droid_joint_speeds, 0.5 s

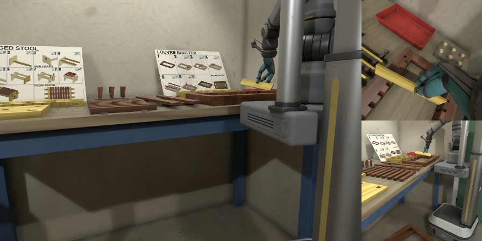R joints 50 -1 47 126 -4 41 84, 422 -2 878, 14 54 -83, 21 -84 -51, 1, tips 12 32 105, 20 43 106, 4 47 105. Torso joints 454. Base. Camera -605 500 893, 98 -13 -17, -14 -99 -2

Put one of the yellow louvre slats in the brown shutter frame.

[0.00, -0.13, -0.10, 0.11, 0.27, 0.04, -0.27, 1.00, 0.002, 0.000, -0.001, 0.000, 0.000, 0.000, 0.000, 0.000, 0.000, 0.000, 0.000, 0.000, 0.000]
